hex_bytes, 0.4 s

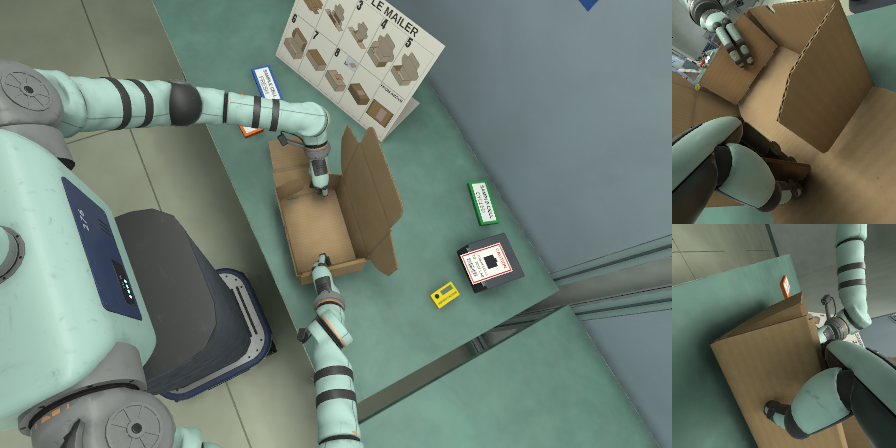R 97 919 194, 33 88 35, -36 -23 90, 18, tips 14 32 102, 21 62 106, 4 61 101. L 73 957 432, 10 100 2, -27 0 96, 0, tips 8 -30 104, 20 -39 104, 3 -43 105. Base. Camera 971, 12 94 33, 99 -12 0

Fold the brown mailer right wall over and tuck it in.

8027FE7F98008008007637915978E38128EA83280C91F81F8067FA7FB800800800FFF800800800800800800800800800800800800
